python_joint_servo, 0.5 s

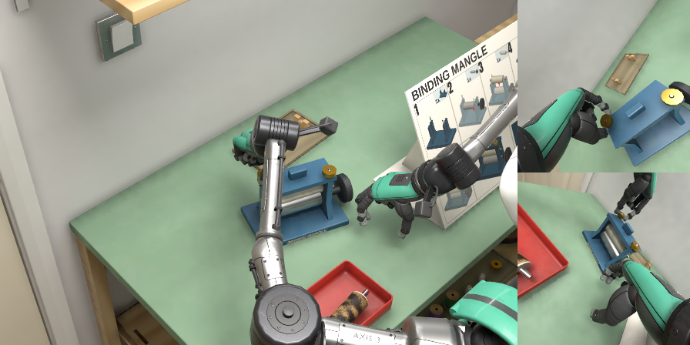R joints 129 32 -104 130 -113 71 -93, 434 18 883, 0 1 -100, 96 29 0, 59, tips 15 10 124, 24 84 126, 6 84 125, -10 40 66, -21 39 60. L joints 111 46 -81 91 81 -68 22, 639 140 954, 0 0 -100, -90 43 0, 6, tips 5 -31 124, 26 -61 126, 7 -44 70, -10 -40 63, -22 -40 57. Torso joints 140. Base. Camera -108 850 1967, 52 -49 -70, -68 -74 1
right.servo_j([2.257, 0.557, -1.810, 2.262, -1.969, 1.243, -1.617])
right.gripper.move(0.059)
right.move_thumb(0.015, 0.010, 0.124)
right.move_index(0.024, 0.084, 0.126)
right.move_middle(0.006, 0.084, 0.125)
right.move_ring(-0.010, 0.040, 0.066)
right.move_little(-0.021, 0.039, 0.060)
left.servo_j([1.945, 0.794, -1.414, 1.590, 1.419, -1.195, 0.380])
left.gripper.move(0.006)
left.move_thumb(0.005, -0.031, 0.124)
left.move_index(0.026, -0.061, 0.126)
left.move_middle(0.007, -0.044, 0.070)
left.move_ring(-0.010, -0.040, 0.063)
left.move_little(-0.022, -0.040, 0.057)
torso.move(0.140)
base.move(0.000, 0.000, 0.000)

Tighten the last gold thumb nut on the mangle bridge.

right.move_index(0.024, 0.083, 0.126)
right.move_middle(0.006, 0.083, 0.125)
left.servo_j([1.945, 0.794, -1.414, 1.590, 1.420, -1.194, 0.378])
left.move_thumb(-0.002, -0.031, 0.124)
left.move_index(0.031, -0.062, 0.126)
left.move_ring(-0.010, -0.040, 0.062)
left.move_little(-0.021, -0.040, 0.057)
